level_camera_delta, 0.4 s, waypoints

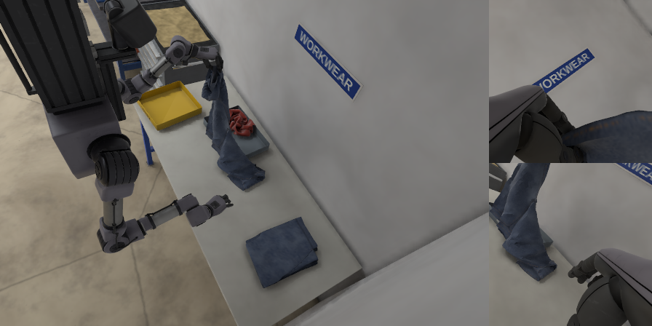R 71 1323 653, 17 97 20, 60 -26 76, 96, tips 15 -12 123, 26 103 125, 5 106 125, -16 106 122, -40 102 103. L 28 987 1240, 57 82 1, -82 57 -1, 3, tips 14 -32 124, 21 -49 125, 5 -50 127, -11 -47 121, -28 -48 109. Base. Camera 2415, 13 81 57, 99 -16 0

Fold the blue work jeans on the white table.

R500505506503497498500t500500500i500502500m500500500r500500500l500500500 L522437465499501488497t506461481i498521490m500514492r500505498l500499500
